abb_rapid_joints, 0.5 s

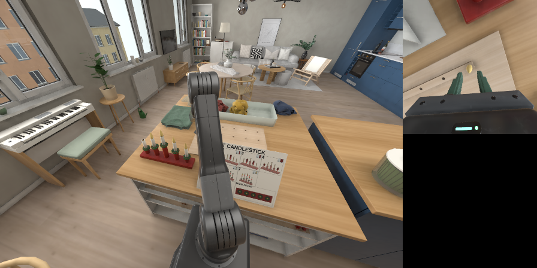R joints -25 53 76 0 51 44, 597 174 89, 0 -1 -100, 33 94 -1, 34. Torso joints 544. Base. Head 15 40. Camera -85 23 755, 74 19 -65, 25 -97 0
MoveAbsJ [-24.6,53.3,76.4,-0.2,50.5,44.3], vmax, fine, tool0;
g_MoveTo 34.1;
Set_torso [543.7];
Set_base [0.0,0.0,0.0];
Set_head [14.7,40.1];

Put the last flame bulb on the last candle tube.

MoveAbsJ [-24.7,54.7,76.5,-0.2,48.9,44.4], vmax, fine, tool0;
Set_base [-0.1,0.0,0.0];
Set_head [14.5,40.1];
